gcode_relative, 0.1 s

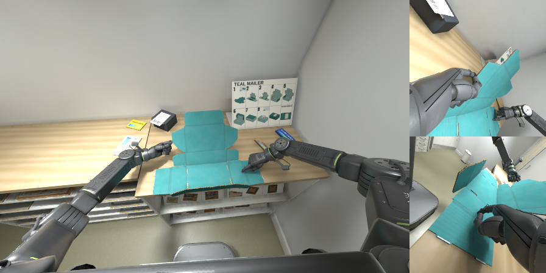R 466 -269 867, 0 3 -100, 3 100 3, 0, tips 28 65 79, 24 93 102, 4 33 54, -9 32 49, -18 31 46. L 541 129 978, -19 -98 11, -90 22 39, 0, tips 28 -66 80, 24 -92 102, 5 -34 54, -8 -31 49, -18 -32 45. Base. Head -3 48. Camera 130 -4 1512, 67 -3 -74, -5 -100 0

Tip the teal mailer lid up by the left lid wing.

T2 G91 G1 X-7.5 Y0.2 Z2.0 A-0.1 B-3.3 C-0.7 S0.0
